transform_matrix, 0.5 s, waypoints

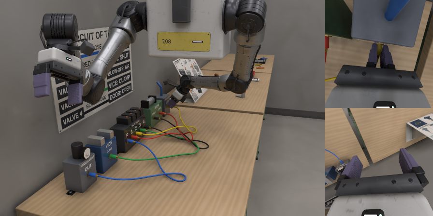R 636 -133 393, 44 20 -87, 90 -9 43, 94. L -336 -208 64, 1 -59 -81, -100 -1 0, 13. Base. Camera 1179 352 585, -88 -36 -32, -37 93 -2
right matrix: -0.003 0.896 0.444 0.636 0.976 -0.094 0.198 -0.133 0.219 0.433 -0.874 0.393; gripper: 0.094
left matrix: 0.007 -1.000 0.006 -0.336 -0.809 -0.009 -0.587 -0.208 0.587 -0.001 -0.809 0.064; gripper: 0.013
base: 0.000 0.000 0.000

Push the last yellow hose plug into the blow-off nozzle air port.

right matrix: -0.003 0.896 0.443 0.636 0.976 -0.095 0.198 -0.133 0.220 0.433 -0.874 0.392
left matrix: 0.003 -1.000 0.010 -0.337 -0.813 -0.009 -0.582 -0.206 0.582 -0.007 -0.813 0.064; gripper: 0.028
base: 0.000 0.000 -0.001
